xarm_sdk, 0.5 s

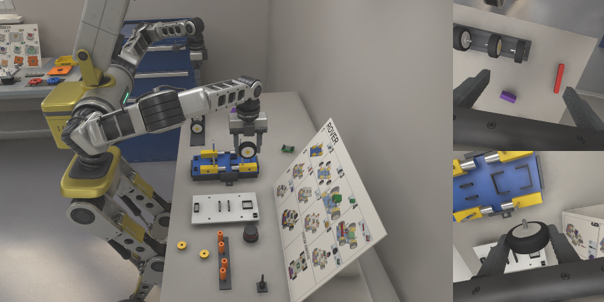R 497 -138 147, 0 0 -100, 100 1 0, 57. L 330 359 182, 0 0 -100, 0 100 0, 110. Base. Camera 419 -968 753, 1 81 -59, 100 -4 -3
right.set_servo_cartesian([496.9, -138.0, 147.3, 179.9, -0.2, 90.4])
right.set_gripper_position(438)
left.set_servo_cartesian([329.7, 359.4, 181.6, -180.0, 0.0, 180.0])
left.set_gripper_position(850)
base.move(0.0, 0.0, 0.0)

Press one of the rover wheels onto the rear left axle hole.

right.set_servo_cartesian([505.7, -151.0, 76.8, 180.0, -0.1, 90.5])
right.set_gripper_position(361)
left.set_servo_cartesian([329.6, 359.5, 181.4, -180.0, 0.0, 180.0])
base.move(0.0, 0.1, 0.0)
